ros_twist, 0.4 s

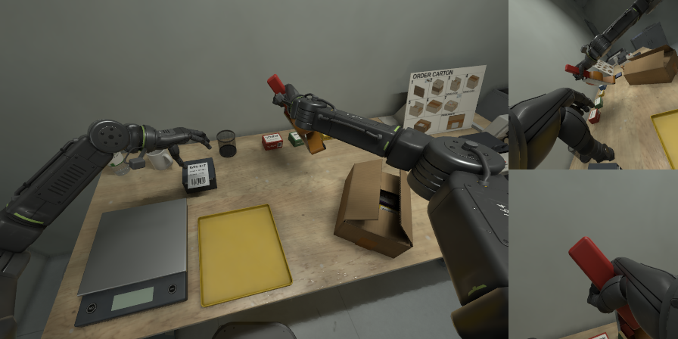R 753 -65 1186, 53 60 -60, 85 -37 38, 0, tips 14 43 93, 17 33 75, 3 27 71, -7 22 71, -19 34 85. L 530 162 1144, 12 -37 -92, -57 73 -37, 72, tips 13 3 104, 18 -81 105, 3 -82 105, -11 -82 103, -23 -83 89. Base. Head 0 49. Camera 134 1 1537, 66 0 -75, 0 -100 0

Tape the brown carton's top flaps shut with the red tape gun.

right_twist: {linear: {x: 0.014, y: -0.074, z: 0.135}, angular: {x: 0.37, y: -0.24, z: -0.22}}
right_gripper: {position: 0.000}
right_thumb: {thumb_x: 0.000, thumb_y: 0.000, thumb_z: 0.000}
right_index: {index_x: 0.000, index_y: 0.000, index_z: 0.000}
right_middle: {middle_x: 0.000, middle_y: 0.000, middle_z: 0.000}
right_ring: {ring_x: 0.000, ring_y: 0.000, ring_z: 0.000}
right_little: {little_x: 0.000, little_y: 0.000, little_z: 0.000}
left_twist: {linear: {x: -0.020, y: -0.037, z: 0.036}, angular: {x: 0.17, y: -0.36, z: -0.51}}
left_gripper: {position: 0.072}
left_thumb: {thumb_x: 0.000, thumb_y: 0.000, thumb_z: 0.000}
left_index: {index_x: 0.000, index_y: 0.000, index_z: 0.000}
left_middle: {middle_x: 0.000, middle_y: 0.000, middle_z: 0.000}
left_ring: {ring_x: 0.000, ring_y: 0.000, ring_z: 0.000}
left_little: {little_x: 0.000, little_y: 0.000, little_z: 0.000}
cmd_vel: {linear: {x: 0.000, y: 0.000}, angular: {z: 0.000}}
head: {pan: 0.00, tilt: 0.00}
